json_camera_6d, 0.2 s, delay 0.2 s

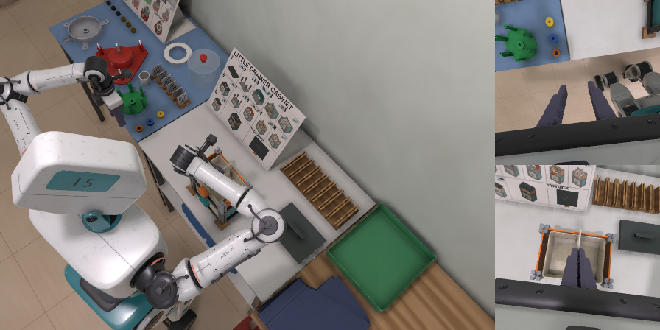R -96 23 1295, 31 16 94, 62 71 -33, 2. L -462 -168 1356, -5 45 89, 63 71 -32, 44. Base. Camera 1402, 5 -45 -89
{"right": {"position": [-0.096, 0.023, 1.295], "rotation": [0.719, -0.685, -0.121, 0.622, 0.711, -0.328], "gripper": 0.002}, "left": {"position": [-0.462, -0.168, 1.356], "rotation": [0.775, -0.546, 0.318, 0.630, 0.708, -0.319], "gripper": 0.044}, "base": [0.000, 0.000, 0.000]}

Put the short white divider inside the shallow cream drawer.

{"right": {"position": [-0.097, 0.027, 1.305], "rotation": [0.719, -0.684, -0.122, 0.622, 0.712, -0.327], "gripper": 0.000}, "left": {"position": [-0.462, -0.167, 1.356], "rotation": [0.775, -0.546, 0.318, 0.630, 0.708, -0.319], "gripper": 0.044}, "base": [0.000, 0.000, 0.000]}
